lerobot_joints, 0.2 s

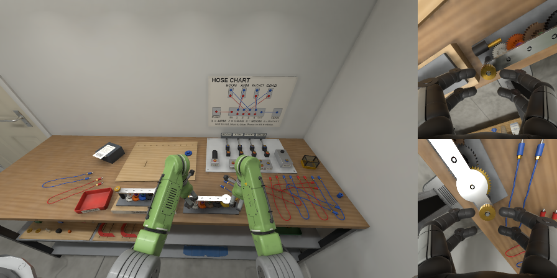R joints -10 -14 62 67 113 155 153, 477 -129 82, 0 0 -100, 87 -49 0, 37, tips 18 -27 130, 18 26 131, -18 26 131, -18 -26 131. L joints -10 -25 85 48 127 139 -163, 469 132 88, 0 0 -100, -49 -87 0, 37, tips 18 26 130, 18 -26 131, -18 -26 131, -18 26 131. Torso joints 757. Base. Camera 119 3 755, 77 3 -63, 3 -100 0
{"right_j1.pos": -9.8, "right_j2.pos": -13.5, "right_j3.pos": 62.1, "right_j4.pos": 66.8, "right_j5.pos": 113.4, "right_j6.pos": 155.5, "right_j7.pos": 152.8, "right_grip.pos": 29, "right_thumb_x.pos": 18.4, "right_thumb_y.pos": -26.6, "right_thumb_z.pos": 130.4, "right_index_x.pos": 18.4, "right_index_y.pos": 26.3, "right_index_z.pos": 130.8, "right_middle_x.pos": -18.4, "right_middle_y.pos": 26.3, "right_middle_z.pos": 130.8, "right_ring_x.pos": -18.4, "right_ring_y.pos": -26.2, "right_ring_z.pos": 130.7, "left_j1.pos": -9.7, "left_j2.pos": -25.3, "left_j3.pos": 85.4, "left_j4.pos": 48.2, "left_j5.pos": 126.7, "left_j6.pos": 138.9, "left_j7.pos": -163.0, "left_grip.pos": 29, "left_thumb_x.pos": 18.4, "left_thumb_y.pos": 26.5, "left_thumb_z.pos": 130.4, "left_index_x.pos": 18.4, "left_index_y.pos": -26.3, "left_index_z.pos": 130.6, "left_middle_x.pos": -18.4, "left_middle_y.pos": -26.3, "left_middle_z.pos": 130.6, "left_ring_x.pos": -18.4, "left_ring_y.pos": 26.3, "left_ring_z.pos": 130.6, "t1.pos": 757.0, "forward.pos": 0.0, "left.pos": 0.0, "turn_left.pos": 0.0}

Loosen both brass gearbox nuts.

{"right_j1.pos": -9.8, "right_j2.pos": -13.3, "right_j3.pos": 61.7, "right_j4.pos": 67.3, "right_j5.pos": 112.8, "right_j6.pos": 156.2, "right_j7.pos": 152.1, "right_grip.pos": 30, "right_thumb_x.pos": 18.4, "right_thumb_y.pos": -26.6, "right_thumb_z.pos": 131.1, "right_index_x.pos": 18.4, "right_index_y.pos": 26.7, "right_index_z.pos": 131.3, "right_middle_x.pos": -18.4, "right_middle_y.pos": 26.7, "right_middle_z.pos": 131.3, "right_ring_x.pos": -18.4, "right_ring_y.pos": -26.4, "right_ring_z.pos": 131.2, "left_j1.pos": -9.7, "left_j2.pos": -26.0, "left_j3.pos": 85.2, "left_j4.pos": 48.4, "left_j5.pos": 127.8, "left_j6.pos": 137.3, "left_j7.pos": -161.7, "left_grip.pos": 29, "left_thumb_x.pos": 18.4, "left_thumb_y.pos": 26.4, "left_thumb_z.pos": 130.4, "left_index_x.pos": 18.4, "left_index_y.pos": -26.2, "left_index_z.pos": 130.9, "left_middle_x.pos": -18.4, "left_middle_y.pos": -26.2, "left_middle_z.pos": 130.9, "left_ring_x.pos": -18.4, "left_ring_y.pos": 26.2, "left_ring_z.pos": 130.9, "t1.pos": 756.0, "forward.pos": 0.1, "left.pos": 0.0, "turn_left.pos": 0.0}
